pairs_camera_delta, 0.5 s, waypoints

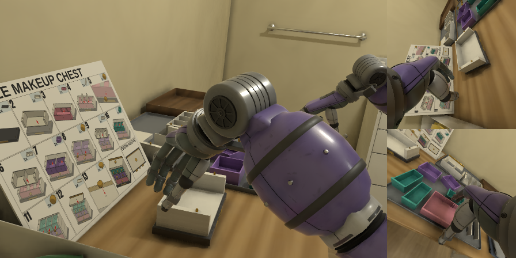R 325 27 1043, -8 95 31, -94 -17 28, 96, tips 15 -13 123, 24 106 124, 6 106 125, -10 41 66. L -43 105 616, -50 84 22, 15 33 -93, 36, tips 15 -21 124, 21 -73 125, 4 -72 125, -13 -72 121. Base. Camera 426, 9 -94 -32

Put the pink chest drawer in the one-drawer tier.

R: position x=-1 y=+15 z=+4 rotation rx=+0.2 ry=+0.0 rz=+0.1 grip=-36 thumb thumb_x=+0 thumb_y=+25 thumb_z=+1 index index_x=+0 index_y=-24 index_z=+1 middle middle_x=+0 middle_y=-21 middle_z=+0 ring ring_x=+0 ring_y=+0 ring_z=+1 | L: grip=+1 thumb thumb_x=+0 thumb_y=+1 thumb_z=+0 index index_x=+0 index_y=+0 index_z=+0 middle middle_x=+0 middle_y=+0 middle_z=+0 ring ring_x=+0 ring_y=+0 ring_z=+0 | base forward=+0 left=+0 turn_left=+0.0
